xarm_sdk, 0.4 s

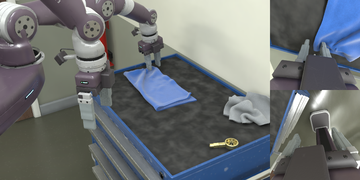R 344 64 225, 0 0 -100, 0 -100 0, 94. L 295 743 25, 5 12 -99, -66 -74 -12, 34. Camera 685 -619 708, -29 82 -49, 95 30 -6
right.set_servo_cartesian([344.4, 64.3, 225.1, 179.9, 0.1, 0.0])
right.set_gripper_position(850)
left.set_servo_cartesian([294.7, 742.7, 24.7, -172.9, 2.6, -41.1])
left.set_gripper_position(309)

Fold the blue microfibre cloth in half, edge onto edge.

right.set_servo_cartesian([344.4, 64.3, 225.0, 179.8, 0.1, 0.0])
left.set_servo_cartesian([292.5, 741.5, 44.4, -172.5, 2.6, -41.6])
left.set_gripper_position(363)
